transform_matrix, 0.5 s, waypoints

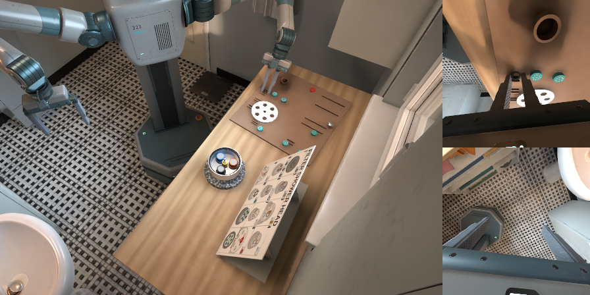R 446 -403 251, 0 0 -100, 0 -100 0, 128. L 351 459 28, 26 -39 -88, 75 66 -6, 23. Base. Camera 1245 -96 1088, -52 18 -84, 35 94 -1
right matrix: 1.000 0.000 -0.002 0.446 0.000 -1.000 0.001 -0.403 -0.002 -0.001 -1.000 0.251; gripper: 0.128
left matrix: -0.604 0.752 0.263 0.351 0.648 0.656 -0.386 0.459 -0.463 -0.063 -0.884 0.028; gripper: 0.023
base: 0.000 0.000 0.000

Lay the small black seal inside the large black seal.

right matrix: 1.000 0.000 -0.001 0.446 0.000 -1.000 0.001 -0.403 -0.001 -0.001 -1.000 0.251
left matrix: -0.603 0.752 0.266 0.355 0.649 0.656 -0.385 0.455 -0.464 -0.059 -0.884 0.042; gripper: 0.019
